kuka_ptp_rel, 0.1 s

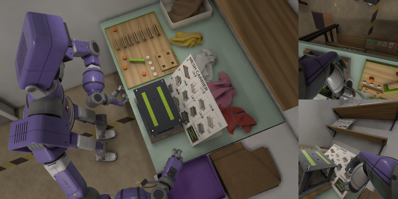R joints 43 52 -25 76 121 -58 -62, 516 -260 235, 14 53 -84, 60 63 50, 34, tips 15 23 124, 24 71 125, 6 71 125, -10 40 66. L joints 34 33 -86 123 -26 -104 -35, 298 142 109, 68 70 -22, -25 50 83, 21, tips 17 -22 106, 17 -72 108, 6 -44 74, -10 -41 66. Torso joints 504. Base. Camera 454 -413 1414, -2 35 -94, 100 -8 -5

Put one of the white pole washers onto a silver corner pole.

R: GRIP(33.7)
L: PTP_REL {A1 -1.45, A2 2.43, A3 4.49, A4 1.01, A5 2.99, A6 1.66, A7 5.31}
L: GRIP(12.2)
L: SET_thumb({thumb_x 0.4, thumb_y -2.1, thumb_z -0.5})
L: SET_index({index_x 0.3, index_y 4.0, index_z -0.3})
